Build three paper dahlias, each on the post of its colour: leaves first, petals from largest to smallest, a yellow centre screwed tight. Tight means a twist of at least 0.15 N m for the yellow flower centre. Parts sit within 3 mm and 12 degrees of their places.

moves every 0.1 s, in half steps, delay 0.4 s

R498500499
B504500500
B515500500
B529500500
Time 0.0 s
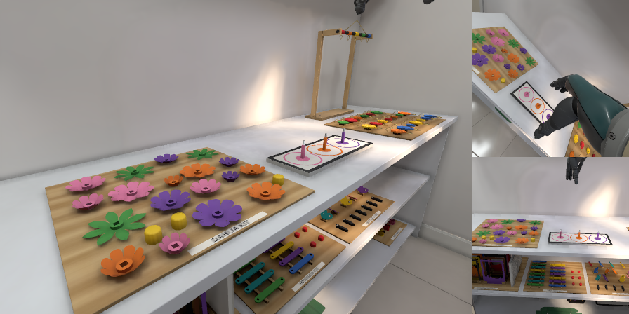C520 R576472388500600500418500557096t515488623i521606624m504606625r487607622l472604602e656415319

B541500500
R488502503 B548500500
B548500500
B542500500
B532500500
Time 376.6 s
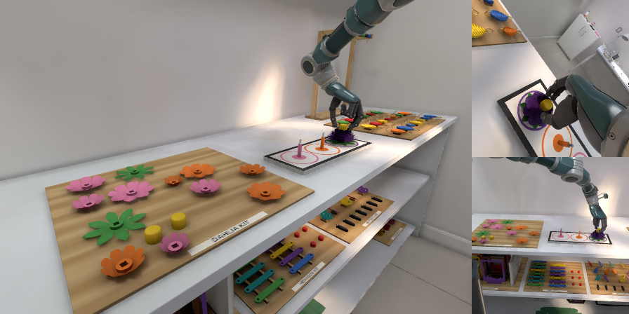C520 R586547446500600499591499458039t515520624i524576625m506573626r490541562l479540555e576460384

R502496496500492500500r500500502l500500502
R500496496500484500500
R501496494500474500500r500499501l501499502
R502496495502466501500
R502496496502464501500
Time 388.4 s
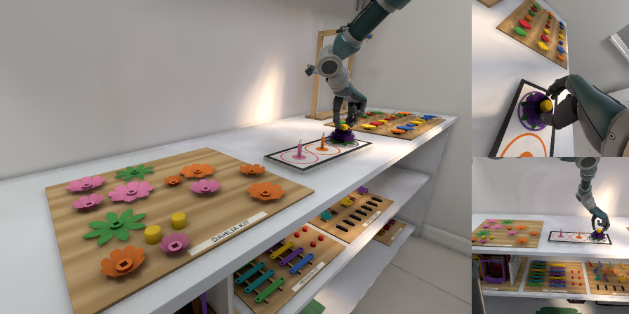C520 R587547446501600500587499550039t515520624i524573625m506573625r490540566l479539559e595442380

R501498498502462501500
R499498497502464501500
R501498498500464500500
R499498497499462502500
R499498497499462502500
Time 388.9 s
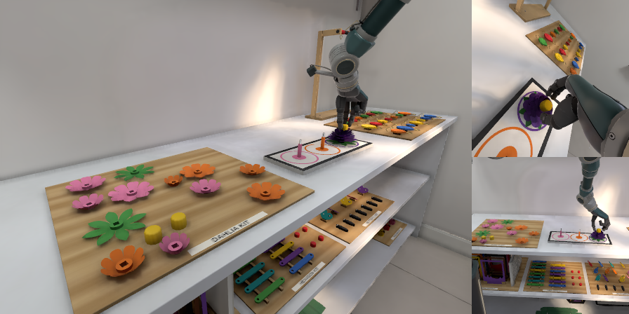C520 R586547446501600500564499577039t515520624i524573625m506573625r490540566l479539559e599437378

R502498496500464500500
R502500496500464500500
R499500497502462501500
R499500497502466501500
R500498496500476500500
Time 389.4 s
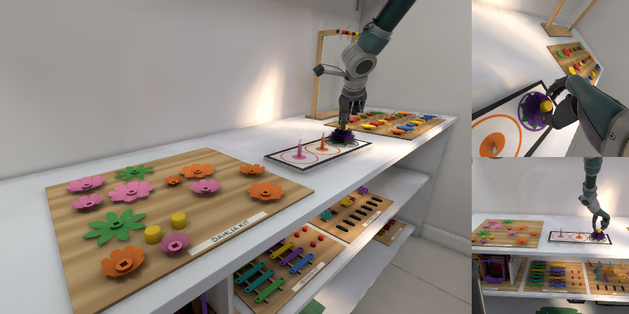C520 R586547446501600500534500594039t515520624i524573625m506573625r490540566l479539559e600432377

R502498496500486500500
hold
hold
Rt500502500i500499500m500498500
Rt500505500i500496500m500495500
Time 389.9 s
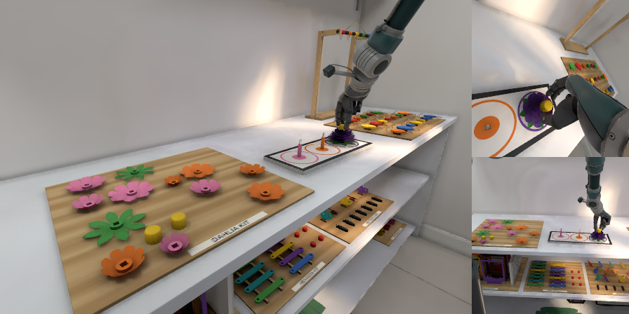C520 R586547446501600500510500600039t515520624i524573625m506573625r490540566l479539559e601431377

Ri500496500m500495500
R498498495t500505500i500495500m500495500
Rt500504500i500495500m500495500
Rt500504500m500495500
Rt500504500i500495500m500495500
Rt500504500i500495500m500499500
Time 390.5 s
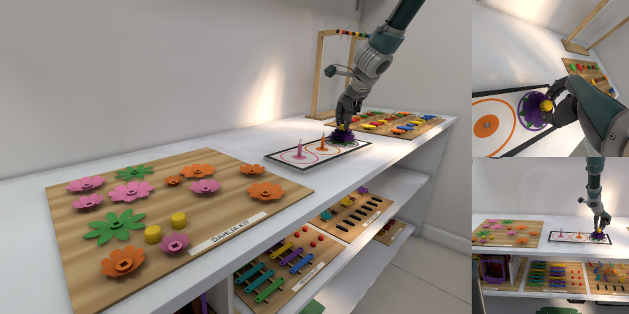C520 R586547446500600500509500600029t515525624i524569625m506568625r490540566l479539559e601431377

Rt500499500i500495500
Rt500501500i500499500m500498499
Rt500506498i499499499m500496498r500500499
Rt500508498i499498499m500495498r500500497l501500497
Rm500496499
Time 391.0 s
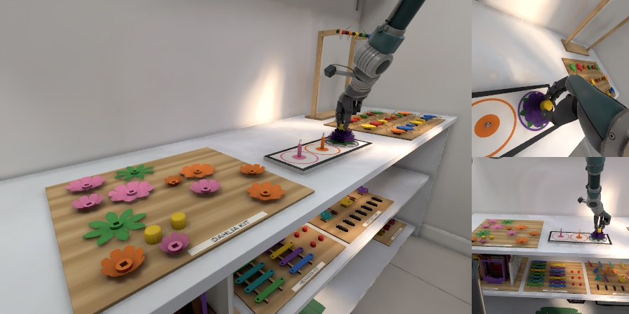C520 R586547446500600500509500600021t515527625i524563625m506564625r490540566l479539559e601431377

Rr500500497
Rr500500497l500500498
Rl500500498
hold
Rr500501498l500501498
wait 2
R501500498500504500500
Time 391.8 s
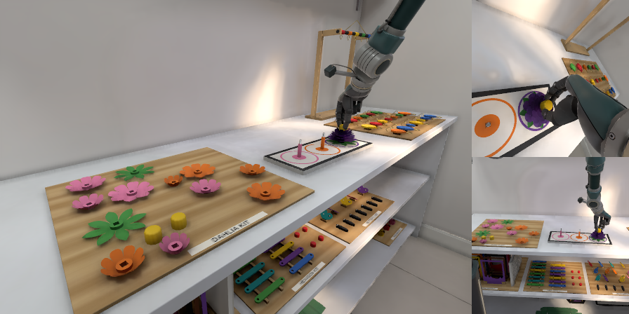C520 R586547446501600500509500600020t515529624i524563625m507564626r490540561l479539555e601431377

R501500498500510500500r500501499
R499498497500520500500
R500500496500530500500
R502500496500536500500
R502498496500538500500
R501498498501538498500
R499500497501538498500
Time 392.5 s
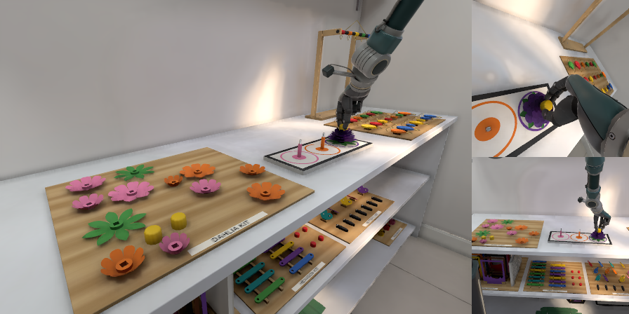C520 R586547446500600500519500598020t515528624i524563625m507564626r490541559l479540553e601431377

R499500497500538500500
R501498498500538500500
R501498498500538500500
R499500497500538500500t502506499l500501500
R502500496500538500500
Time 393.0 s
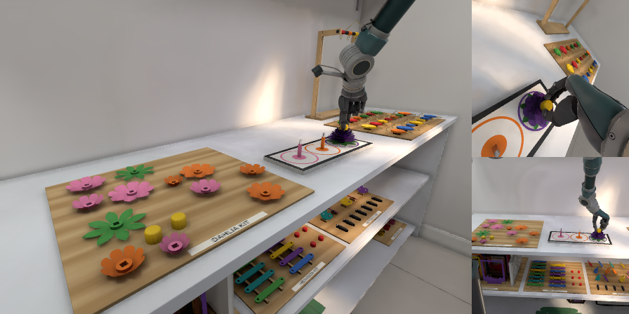C520 R586547446501600500549499587020t514528624i524563625m507564626r490542559l479540553e599434378

R500498496500536500500
R499498497500536500500t502506499
R499500497500538500500
R501498498500538500500i500497499
R502498496500538500500t502508498m499495498l500500499e476524509
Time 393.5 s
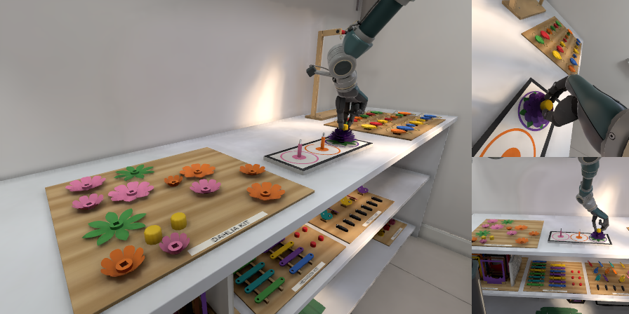C520 R586547446500600500578500562020t515528624i524563625m507564626r490542559l478541553e597440379

R502498496500538500500r500501499
R499500497500538500500i499497499
R499500497500538500500r500501499
R502498496500536500500t502508498i499496499r499501499l500500499
R502498496501536498500
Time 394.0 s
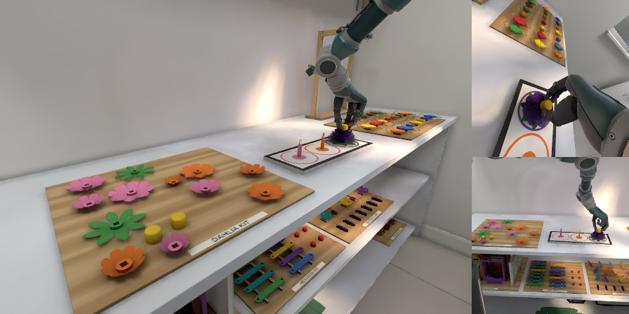C520 R587547446500600500595500531019t515529624i524563625m506563626r490542558l478541553e592446381

R500498496501538498500r500500499l500501499
R500498496500538500500r500500499
R500498496500538500500
R500498496500538500500
R500498496500536500500
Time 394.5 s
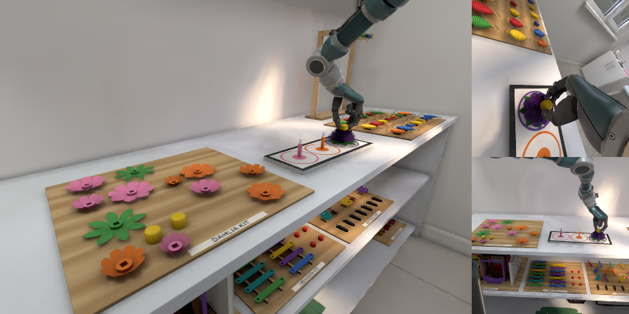C520 R587547446500600500600500501019t515529624i524562625m506563625r490543557l478541552e588451382

R500498496500528500500
R502498496500520500500
hold
hold
hold
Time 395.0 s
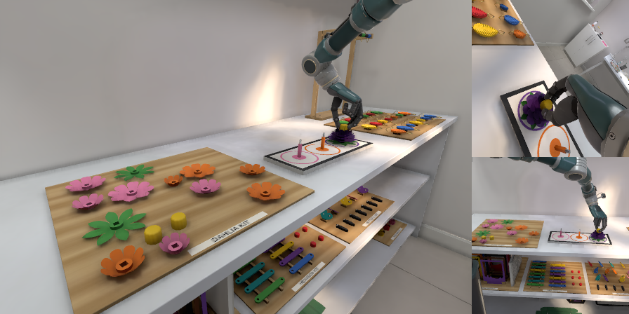C520 R587547446500600499594500466019t516529624i524563625m506563625r490543556l478542551e580458383

R500498496
Rt501505499i499498499m500497499
Rt500501500i500499500m500499500
Rt500499500i500501500m500501500
Rt500498500i500502500m500502500
Rt500498500i500502500m500502500
Rt500497500i500503500m500503500
Rt500493500i500508500m500508500r500499502l500499502
Ri500509500r500497504l500499503
Ri500509500r500498506l501498505
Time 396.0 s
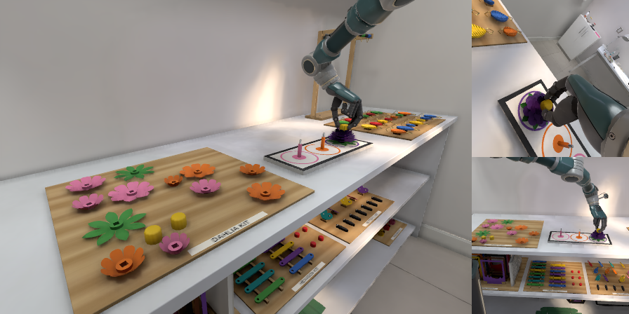C520 R587547446500600499591500458023t515527624i524564625m506565626r490543556l478542551e576460384

Ri500503500r500500504l501499503
Rr500500503l501498504
Ri500499500r500500502
Rr500500502l501499503
Rr500500502
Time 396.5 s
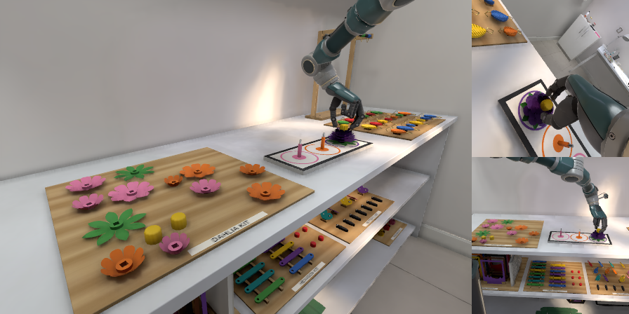C520 R586547446500600499591500458038t515520624i524574625m506573625r490540561l478540555e576460384

Rr500500502
R501498494500494500500
R500496496500486500500
R502494496500474500500
R502494496502466501500
R500496496502462501500
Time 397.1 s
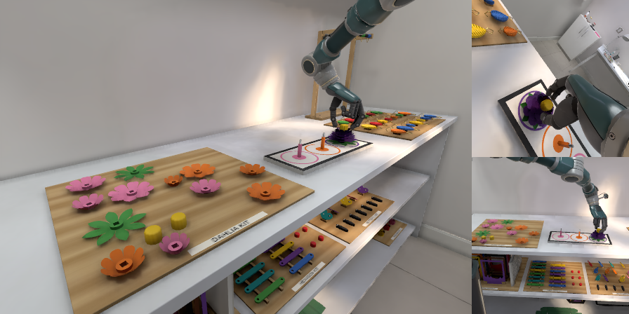C520 R586547446500600499591500459039t515520624i524574625m506573626r490541565l479539559e576460384

R500498496500462500500
R500498496500462500500
R499498497500462500500
R499496497500464500500
R501498498500464500500
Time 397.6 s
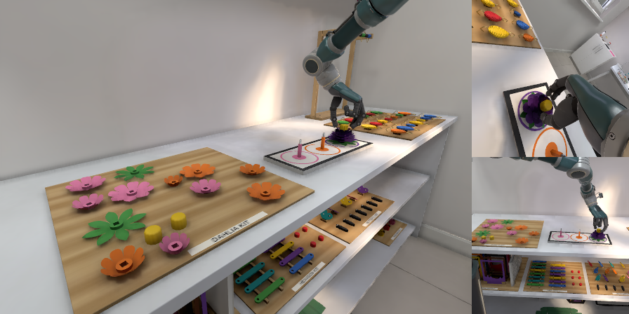C520 R587547446500600500599500485039t515520624i524574625m506573626r490541566l479539559e584455383

R501498498500462500500
R502498496500462500500
R502498496502462501500
R501496498502462501500
R499498497500464500500
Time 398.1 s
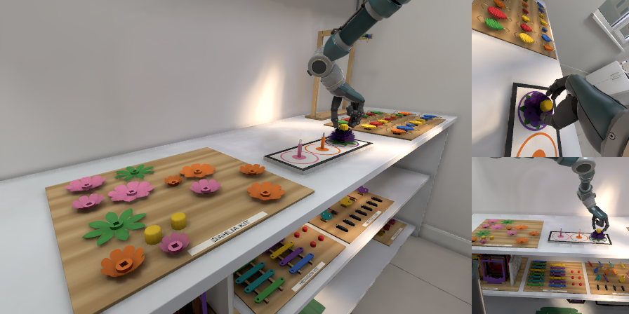C520 R586547446501600499598499520039t515520624i524574625m506573626r490541566l479539559e590449381

R499498497500464500500
R500498496500462500500
R500498496499462502500
R502498496500462500500
R501498498502462501500
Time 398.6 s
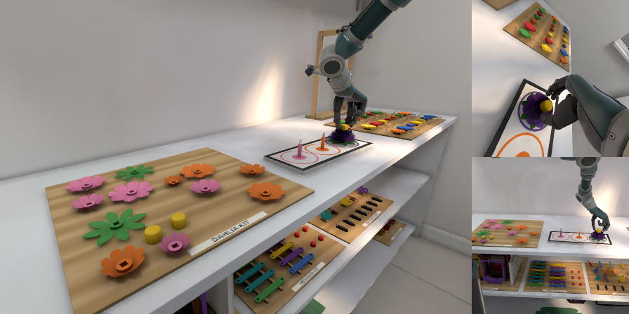C520 R587547446501600500583499555039t515520624i524574625m506573626r490541566l479539559e596441379

R499498497502464501500
R499498497500464500500
R501498498500462500500
R502498496500462500500
R500498496500462500500
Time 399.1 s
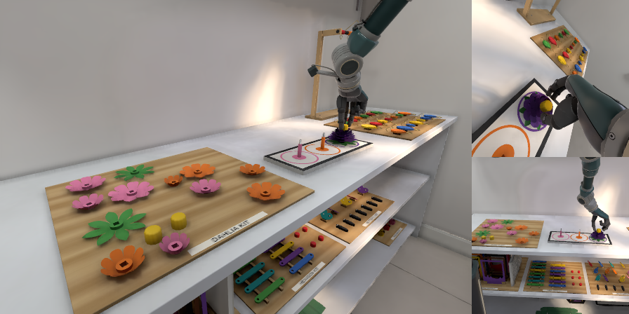C520 R587547446501600500562499579039t515520624i524574625m506573626r490541566l479539559e598436378

R499498497500464500500
R499500497499464502500
R499500497501466503500
R502500496502476501500
R500498496500486500500
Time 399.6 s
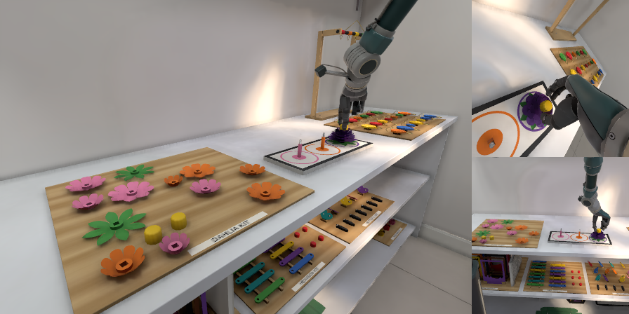C520 R586547446501600500531500595039t515520624i524574625m506573626r490541566l479539559e600432377

R499498497
hold
hold
hold
R502498496t500504500i500496500m501495500
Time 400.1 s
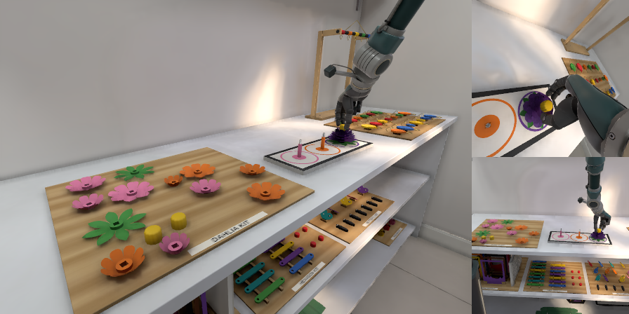C520 R586547446501600500508500600039t515520624i524574625m506573626r490541566l479539559e600431377

R502498495t500505500
Ri500496500m500494500
Rt500504500i500496500m500494500
Rt500504500i500496500m500494500
Rt500504500i500496500m500494500
Rt500504500i500496500m500494499
Rt500499500i500496500m500499499
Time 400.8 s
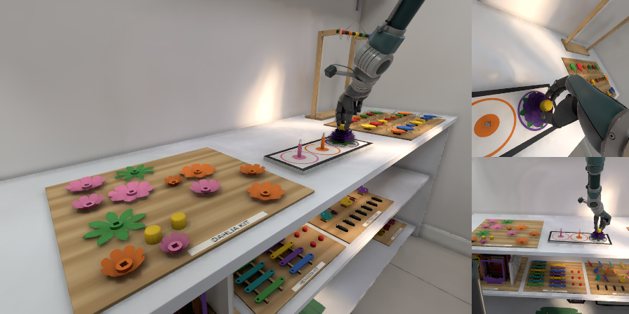C520 R587547446500600500509500600029t515524624i524569625m506567626r490541566l479539559e600430377

Ri500496500
Ri500496500
Rt500504499i499500500m500497499
Rt501509498i499498499m500495499r500500499l500501499
Rt501511498i499497499r500500497l500500497
R500498496502506501500t501508499
R499498497502512501500t500506499i500497499r500500497l501500497
R501498498500522500500t500505499r500500497l501501498
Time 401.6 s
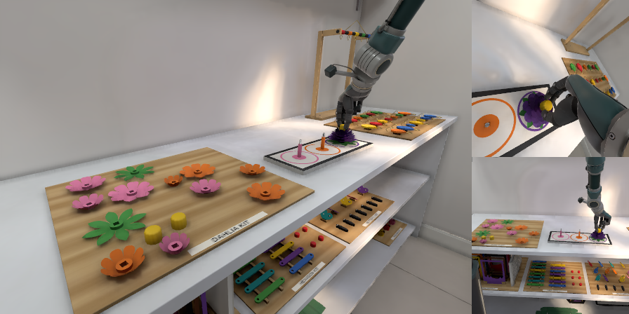C520 R587547446501600500509500600021t515527624i524563626m507563625r490541566l479539559e600430377

R501500498500532500500l500501498
R500500496500538500500i499498499r500501497l500501498
R500498496500538500500
R499498497500538500500
R499500497500538500500t503506499i500499500m499496498
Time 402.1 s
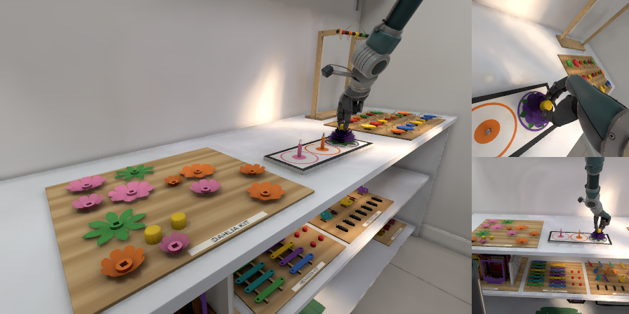C520 R587547446500600500524500597020t514527624i524562625m507562626r490541561l479540555e600431377

R499498497500538500500
R499498497498538499500
R499500497498538499500t504508498i499498499m500495498r500501499l500501499
R499498497501538498500i499497499r500501498
R499498497501538498500t505509498l500501498
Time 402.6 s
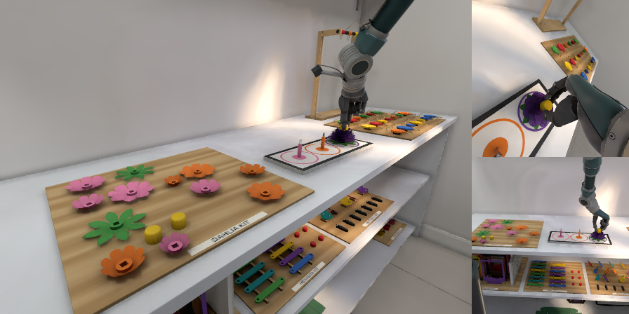C520 R587547446500600500556500583020t513528624i524562625m506562626r490542559l479540554e599435378

R498498499500538500500i499496499r500501498
R501498498500538500500
R501498498500536500500
R501498498500526500500
R501498498500518500500
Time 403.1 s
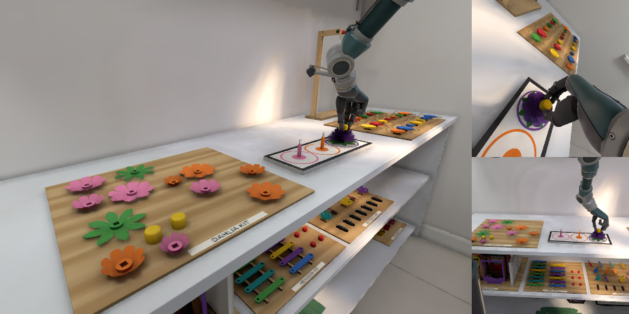C520 R587547446501600499581500558019t513529624i524563625m506561625r490543557l479542552e596440379

R501498498500514500500
R499498497500512500500
R501498498501512498500
R501498498503512499500e489508506
R499498497502514501500
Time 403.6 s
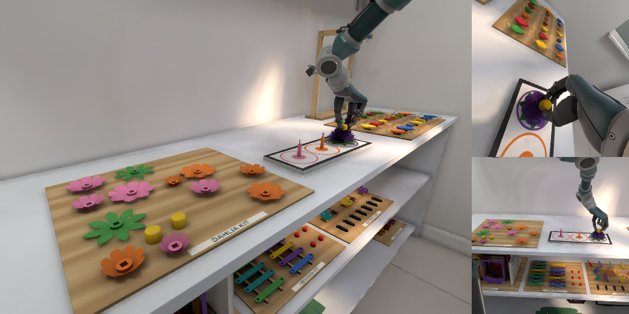C520 R587547446500600499592500538019t513528624i523563625m506561625r490543557l479542551e594444380

R499498497500514500500
R502498496500512500500
R501498498500512500500t504506499m500501500
R501498498500512500500m500501500r500499501l500500501
R499498497500514500500
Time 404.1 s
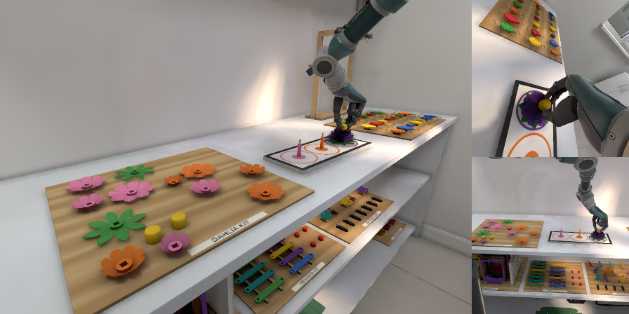C520 R587547446501600500596500527018t514529624i523564625m506559624r490543557l479542551e592446381

R500498496500524500500t503505499i500497499
R502498496500534500500t503504499r500500501l500499501
R501498498500538500500r500500502l501499502
R499498497500538500500
R500498496500538500500r500499502
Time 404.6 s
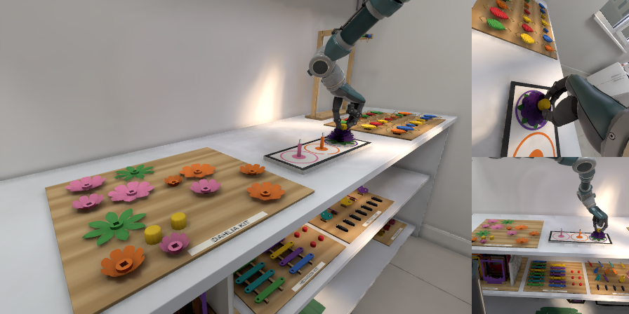C520 R587547446500600500599500513019t514529624i524564625m506560624r490542558l478542552e590449382

R502498496500538500500
R502498496500536500500
R500498496500536500500
R500498496501528498500
R500498496500516500500i499498500l500500501
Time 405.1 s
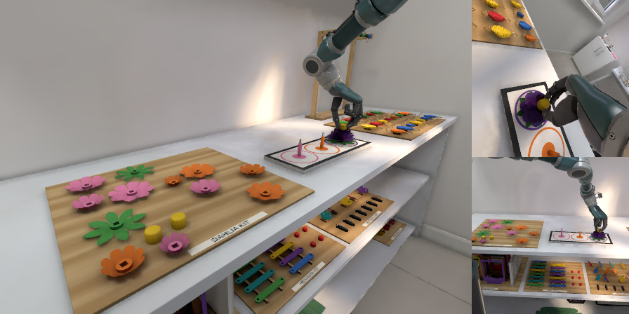C520 R587547446500600499598500478018t514529624i524564625m506560624r490541560l479540554e583455383

R502498496500508500500t502503500
hold
hold
Rt501503499
Rt501502499
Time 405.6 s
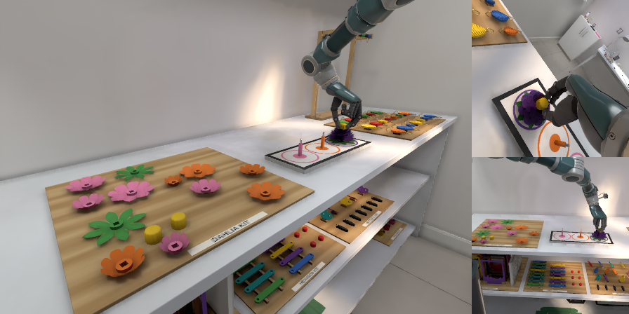C520 R587547446500600499591500458017t515530624i523563625m506560624r490541560l479540555e577460384

Rt500501500i500499500
Rt500499500i500501500
Rt500498500i500502500m500502500
Rt501498500i500503500m500503500
Rt501497500i500503500m500504500
Rt501495500i500506500m500508500r500500501l500500501
Rt500493500i500507500m500510501r500500502l500499502
Rr500500503l500499503
hold
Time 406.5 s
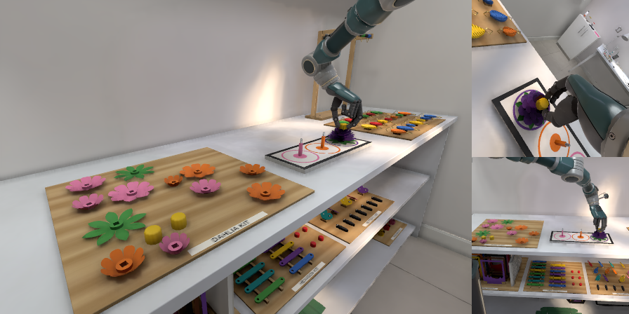C520 R587547446500600499591499458023t515527624i523566625m506563624r490541560l479540555e576460384

Rm500502500r500500502l500500502
Rm500501500r500500502
Rl500500501
Rr500499502
R501498494500498500500
R501496494500494500500
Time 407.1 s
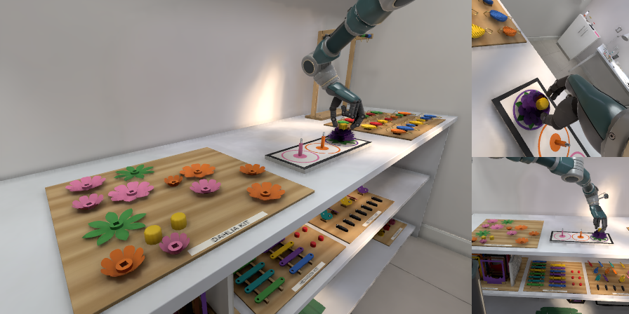C520 R587547446500600499591499458038t515520624i523573625m506573625r490541565l478540559e576460384

R500496496502488501500
R502496496502478501500
R502496496500468500500
R500496496500464500500
R500496496500462500500
R502496496500462500500
R501496498500462500500
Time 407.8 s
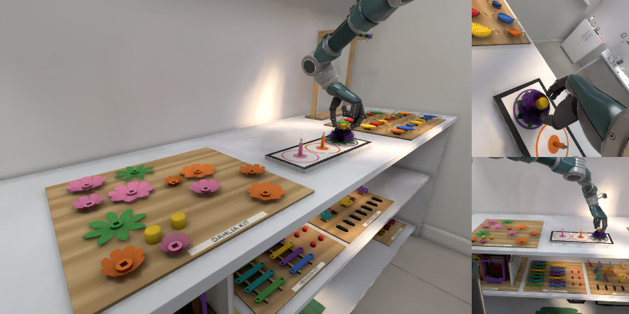C520 R587547446500600499595500469038t515520624i523573625m506573625r490540566l478539559e582457383

R499498497500462500500
R500498496500462500500
R502498496502464501500
R501498498502464501500
R499498497500462500500
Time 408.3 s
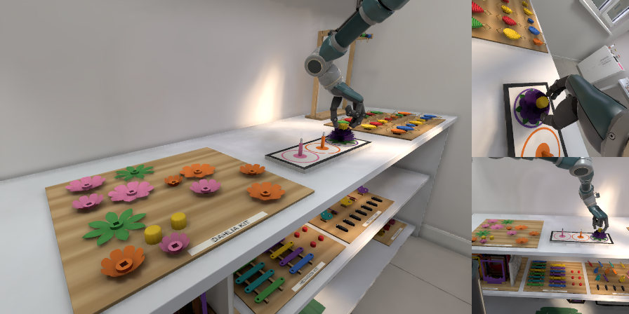C520 R587547446501600499600499504038t515520624i523573625m506573625r490540566l478539559e589450382

R499498497500462500500
R500498496500462500500
R502498496500462500500i501500500
R499496497501464503500
R499498497499464502500
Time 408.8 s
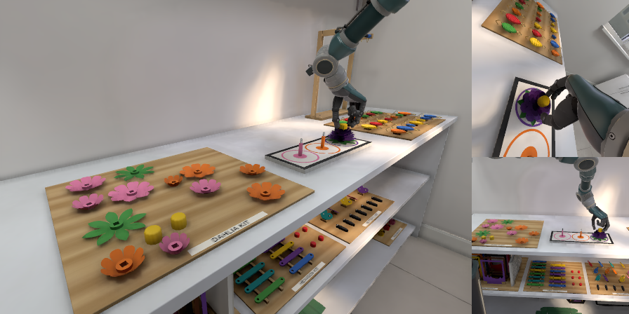C520 R587547446501600499592499538038t515520624i523573625m506573625r490540566l478539559e594444380

R499498497500462500500
R499498497500462500500i500498500
R499498497502462501500
R499498497502462501500
R500498496500462500500
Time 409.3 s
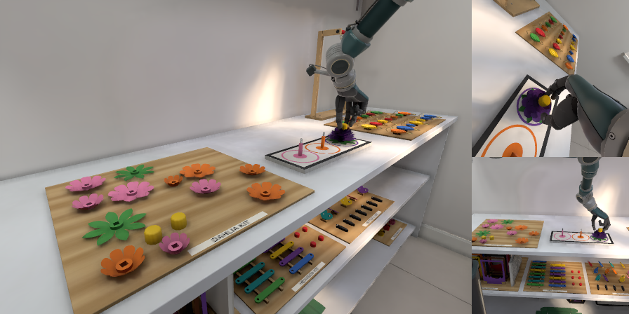C520 R587547446501600499574500567039t515520624i524575626m506573625r490540566l478539559e598438379

R500498496500464500500i499497499
R502498496500464500500
R499500497500462500500
R499500497502462501500
R502500496502464501500i500498500
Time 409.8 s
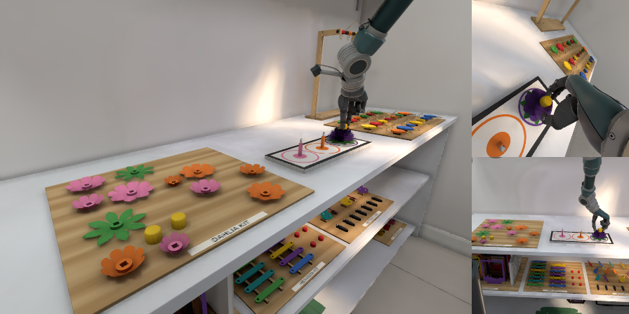C520 R587547446501600500546500589039t515520624i524575626m506573625r490540566l478539559e600433377

R502500496500474500500
R499498497500484500500
R499498497
R499498497499498502500i500499500
hold
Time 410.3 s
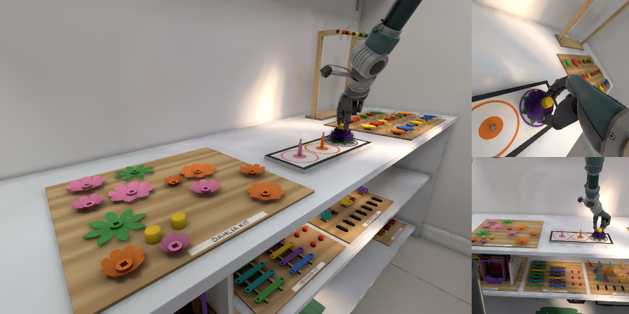C520 R587547446501600501516499599038t515520624i523573625m506573625r490540566l478539559e600431377

hold
hold
R500500500i500500501
R501500503
R503500503i500501500
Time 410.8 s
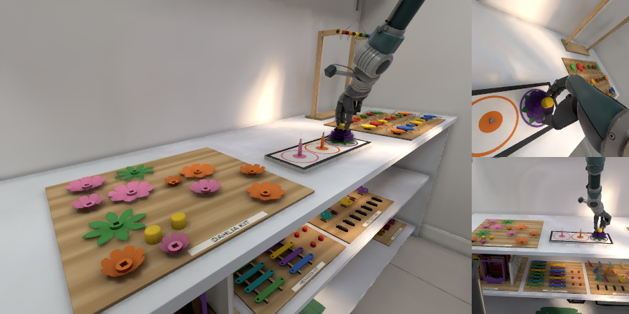C520 R587547446500600500509500600038t515520624i524572625m506573625r490540566l478539559e601431377

R502500505
hold
R500500500i500502500
hold
hold
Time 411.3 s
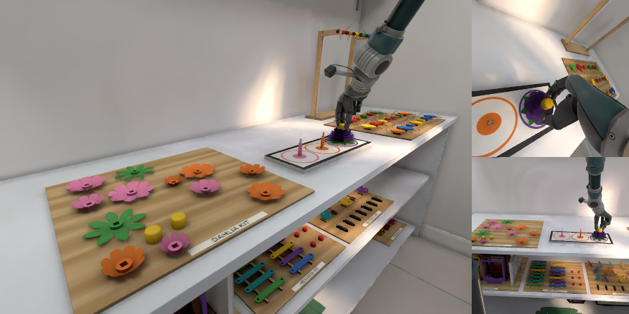C520 R587547447500600500509500600037t515520624i523571625m506573625r490540566l478539559e600431377

Rt500502500i500497500m500498500
Rt500504500i500495500m500495500
Ri500495500
Rt500504500i500495500m500495500
Rt500503500i500495500m500501500
Rt500503500i500495500m500501500
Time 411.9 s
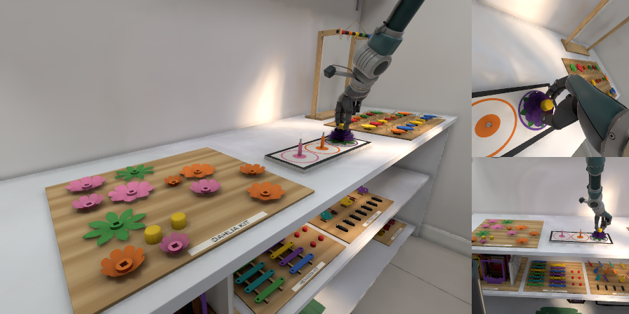C520 R587547448500600500509500600035t515522624i524571625m506571625r490540566l478539559e600432377

Rt500503500i500499500m500501500
Rt500504500
hold
Rt500504500
Rt501507498i499494498m500495498r500500499
Rt502517495i499489497m500491497r500500497l501500498
Rt503524491i498485495m499487495
Rr500500497l501500497
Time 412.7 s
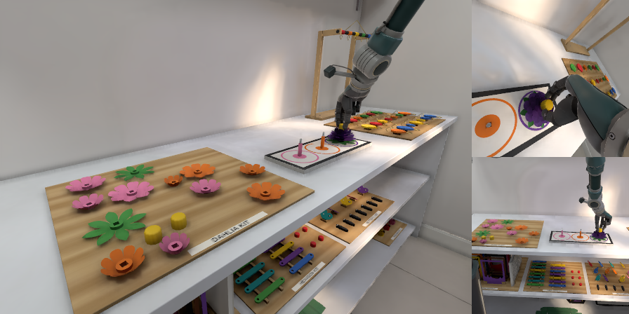C520 R587547448500600500509500600026t515528624i524567626m506570625r490540566l478539559e600432377

Ri498486496m499488496r500500497
Rl500500498
Rr500500497l500500498
hold
Rr500500497l500501498
hold
